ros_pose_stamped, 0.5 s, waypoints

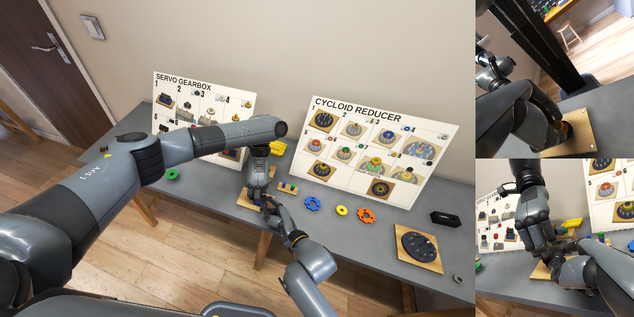R 418 -16 39, 20 80 -57, 98 -22 3, 0, tips 35 77 94, 30 110 121, 6 40 65, -13 38 59. L 494 12 62, 0 0 -100, 99 12 0, 15, tips 17 -28 124, 25 -59 125, 6 -60 124, -13 -41 60. Base. Camera 125 10 671, 63 9 -77, 14 -99 0
right_pose: {position: {x: 0.4185, y: -0.0163, z: 0.0386}, orientation: {x: -0.686, y: -0.558, z: -0.373, w: 0.280}}
right_gripper: {position: 0.0000}
right_thumb: {thumb_x: 0.0351, thumb_y: 0.0769, thumb_z: 0.0940}
right_index: {index_x: 0.0295, index_y: 0.1101, index_z: 0.1209}
right_middle: {middle_x: 0.0056, middle_y: 0.0404, middle_z: 0.0646}
right_ring: {ring_x: -0.0130, ring_y: 0.0376, ring_z: 0.0594}
left_pose: {position: {x: 0.4939, y: 0.0121, z: 0.0616}, orientation: {x: 0.664, y: 0.748, z: -0.001, w: 0.001}}
left_gripper: {position: 0.0150}
left_thumb: {thumb_x: 0.0166, thumb_y: -0.0282, thumb_z: 0.1242}
left_index: {index_x: 0.0246, index_y: -0.0594, index_z: 0.1245}
left_middle: {middle_x: 0.0056, middle_y: -0.0600, middle_z: 0.1239}
left_ring: {ring_x: -0.0134, ring_y: -0.0414, ring_z: 0.0600}
base: {forward: 0.0000, left: 0.0000, turn_left: 0.000}

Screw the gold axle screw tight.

right_pose: {position: {x: 0.4181, y: -0.0168, z: 0.0319}, orientation: {x: -0.694, y: -0.553, z: -0.359, w: 0.290}}
right_thumb: {thumb_x: 0.0351, thumb_y: 0.0768, thumb_z: 0.0940}
right_index: {index_x: 0.0295, index_y: 0.1053, index_z: 0.1225}
right_middle: {middle_x: 0.0056, middle_y: 0.0401, middle_z: 0.0646}
right_ring: {ring_x: -0.0128, ring_y: 0.0379, ring_z: 0.0591}
left_pose: {position: {x: 0.4935, y: 0.0107, z: 0.0713}, orientation: {x: 0.318, y: 0.948, z: 0.002, w: 0.001}}
left_gripper: {position: 0.0324}
left_thumb: {thumb_x: 0.0166, thumb_y: -0.0219, thumb_z: 0.1238}
left_index: {index_x: 0.0259, index_y: -0.0710, index_z: 0.1249}
left_middle: {middle_x: 0.0056, middle_y: -0.0703, middle_z: 0.1244}
left_ring: {ring_x: -0.0134, ring_y: -0.0404, ring_z: 0.0640}
base: {forward: 0.0000, left: 0.0001, turn_left: 0.000}
